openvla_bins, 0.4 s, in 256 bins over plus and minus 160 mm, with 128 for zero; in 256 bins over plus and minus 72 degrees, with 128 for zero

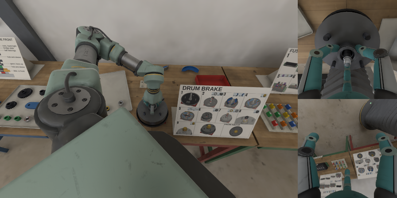R 523 249 92, 0 59 81, -67 -60 44, 142, tips 0 -82 147, 71 41 147, -71 41 147. L 21 44 669, 0 58 81, 90 -36 26, 42, tips 0 29 146, 26 -16 146, -24 -14 146. Base. Head 48 54. Camera 680, 0 -59 -81

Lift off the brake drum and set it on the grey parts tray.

128 127 128 128 128 128 255 128 128 128 128 128 128 128 128 128 128 125 125 128 128 128 49 128 128 128 128 128 128 128 128 128 128 128 128 128 128
